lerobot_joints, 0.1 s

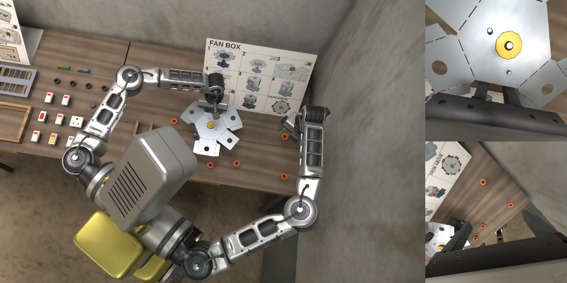R joints 110 31 -112 64 -70 88 35, 562 -232 241, 0 0 -100, -9 -100 0, 110. L joints 91 18 -105 69 -77 78 -102, 513 83 97, -10 -6 -99, -48 88 0, 28. Torso joints 438. Base. Camera 54 -214 1353, 28 17 -95, 61 -79 4
{"right_j1.pos": 110.0, "right_j2.pos": 30.8, "right_j3.pos": -112.0, "right_j4.pos": 64.1, "right_j5.pos": -69.6, "right_j6.pos": 87.6, "right_j7.pos": 34.5, "right_grip.pos": 100, "left_j1.pos": 90.6, "left_j2.pos": 18.5, "left_j3.pos": -104.8, "left_j4.pos": 69.3, "left_j5.pos": -77.3, "left_j6.pos": 77.8, "left_j7.pos": -102.5, "left_grip.pos": 25, "t1.pos": 437.8, "forward.pos": 0.0, "left.pos": 0.0, "turn_left.pos": 0.0}

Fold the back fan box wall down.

{"right_j1.pos": 110.1, "right_j2.pos": 30.9, "right_j3.pos": -112.0, "right_j4.pos": 64.3, "right_j5.pos": -69.6, "right_j6.pos": 87.6, "right_j7.pos": 34.6, "right_grip.pos": 100, "left_j1.pos": 90.4, "left_j2.pos": 17.9, "left_j3.pos": -104.3, "left_j4.pos": 68.0, "left_j5.pos": -76.3, "left_j6.pos": 78.7, "left_j7.pos": -103.7, "left_grip.pos": 25, "t1.pos": 437.8, "forward.pos": 0.0, "left.pos": 0.1, "turn_left.pos": 0.0}
